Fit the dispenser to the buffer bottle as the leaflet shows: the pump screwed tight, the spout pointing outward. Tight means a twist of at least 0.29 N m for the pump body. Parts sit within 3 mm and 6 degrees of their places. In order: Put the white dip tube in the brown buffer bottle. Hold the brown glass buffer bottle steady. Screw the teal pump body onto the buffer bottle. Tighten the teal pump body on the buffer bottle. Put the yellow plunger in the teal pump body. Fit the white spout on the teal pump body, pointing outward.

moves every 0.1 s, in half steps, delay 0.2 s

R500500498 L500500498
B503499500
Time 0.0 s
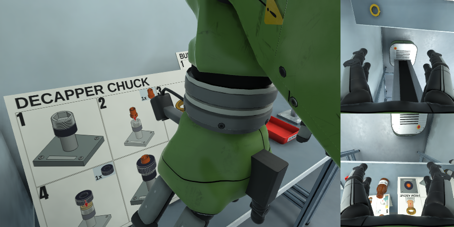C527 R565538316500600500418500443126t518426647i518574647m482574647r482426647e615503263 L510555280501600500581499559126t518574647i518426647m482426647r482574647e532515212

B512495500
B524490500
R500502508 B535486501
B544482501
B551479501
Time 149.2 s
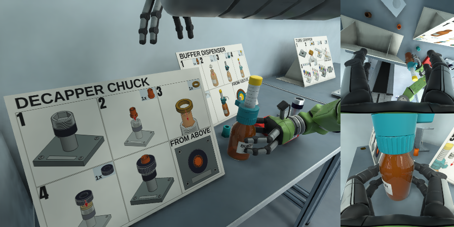C527 R556586375403520486486501599061t518461647i518538646m482538646r482461646e592525328 L496518388512599492562499578126t518574647i518426647m482426647r482574646e504474320

L410530489500484498500
L415534488500484498500
L420538490498486498500e460516506
L425546488498486498500
L429552488500486498500
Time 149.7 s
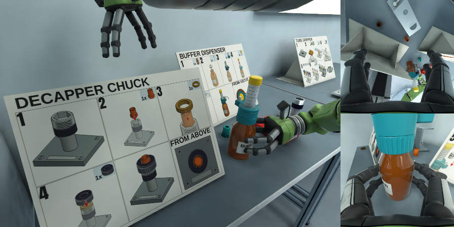C527 R556586375403520486486501599061t518461647i518538646m482538646r482461646e592525328 L473526386516598492550498587126t518574647i518426647m482426647r482574646e492478322

L432556489500484500500
L438554493500486500500
L446556493500486498500
L452558494500486498500
L458564490500488498500
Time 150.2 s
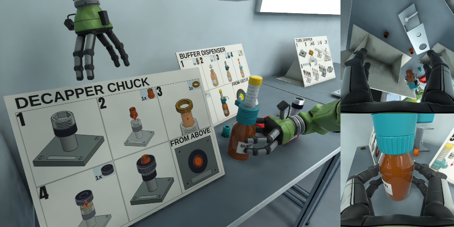C527 R556586375403520486486501599061t518461647i518538646m482538646r482461646e592525328 L455540384520598493539499592126t518574647i518426647m482426647r482574646e482484324

L464566490502488498500
L478548493502492500500
L492518496502496502500
hold
hold
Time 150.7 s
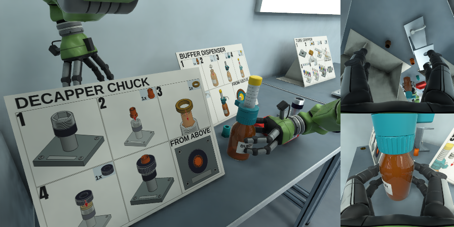C527 R556586375403520486486501599061t518461647i518538646m482538646r482461646e592525328 L446554383523597494530499596126t518574647i518426647m482426647r482574646e475490324

hold
hold
hold
L502498500
hold
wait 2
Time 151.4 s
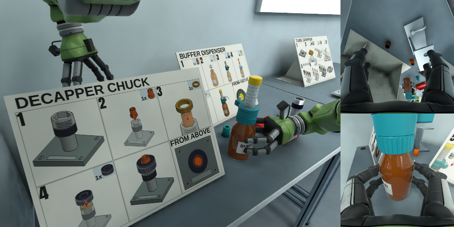C527 R556586375403520486486501599061t518461647i518538646m482538646r482461646e592525328 L446555383522597495529499596126t518574647i518426647m482426647r482574646e476491324

R502500496
R504500494 B502500500
R507498490 B505500500
R509500486 B508500500
R511500483 B510500500
R515500479 B512500500
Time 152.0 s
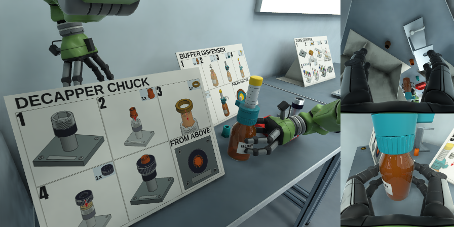C527 R556586375403520486486501599061t518461647i518538646m482538646r482461646e591525329 L446554384522597495529499596126t518574647i518426647m482426647r482574646e475491325

R515500477 B514500500
R517498473 B515500500
R517500473 B516500500
R517500473 B515500500
R517498475 B515500500
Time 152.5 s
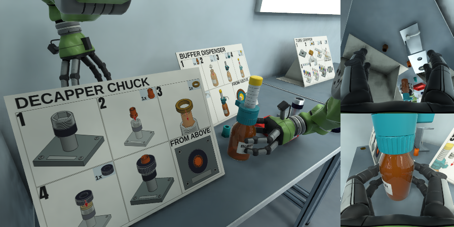C527 R556586375403520486486501599061t518461647i518538646m482538646r482461646e586523332 L442555389522597495529499596126t518574647i518426647m482426647r482574646e471491330

R515498477 B513500500
R513500481 B511500500
R513500485 B509500499
R509498486 B507500499
R505500490
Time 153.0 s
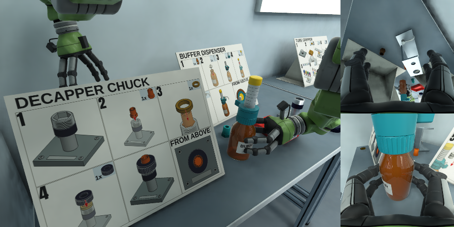C527 R556586375403520486486501599061t518461647i518538646m482538646r482461646e581521338 L437555395522597495529499596126t518574647i518426647m482426647r482574646e467491336

hold
hold
hold
hold
R502498500
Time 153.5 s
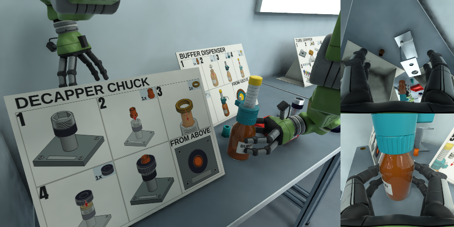C527 R556586375403520486486501599061t518461647i518538646m482538646r482461646e580520340 L437555397522597495529499596126t518574647i518426647m482426647r482574646e466491337

hold
hold
hold
hold
Rt501525494i499462488m499462488r499538489 L502504498
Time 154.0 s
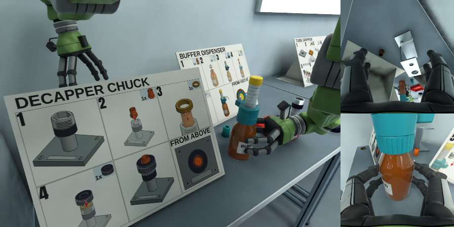C527 R556586375403520486486501599061t518461647i518538646m482538646r482461646e581520340 L437555397522597495529499596126t518574647i518426647m482426647r482574646e466491337

R502496498e500496500 L500514498e498516502
Re502494502 L500524498e498524502
R500498498e502496502 L500524498e498518502
hold
Re500500500 Le498502502
L502500496
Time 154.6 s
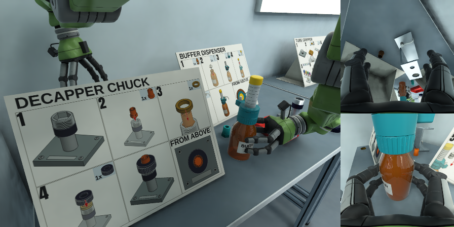C527 R556586375403520486486501599061t519461647i518538646m482538646r482461646e581519341 L437559397522597494529499596126t518574647i518426647m482426647r482574646e466495338

hold
hold
hold
hold
hold
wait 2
